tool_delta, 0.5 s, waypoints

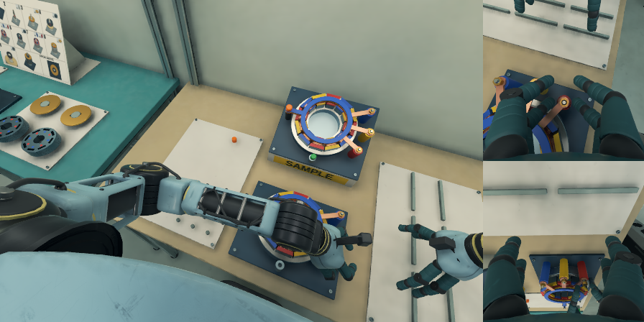R 380 543 97, -24 97 10, -38 0 -92, 112, tips 19 -66 132, 19 66 131, -19 66 131, -19 -66 131. L 227 546 103, 63 77 -7, -10 -1 -100, 26, tips 19 21 131, 19 -21 131, -19 -21 131, -19 21 131. Base. Camera 1530, 0 83 55, 100 0 0

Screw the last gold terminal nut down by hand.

R500500500t500500500i500500500m500500500r500499500 L501495507520459465499i500500500m500500500r500500500 B500500500
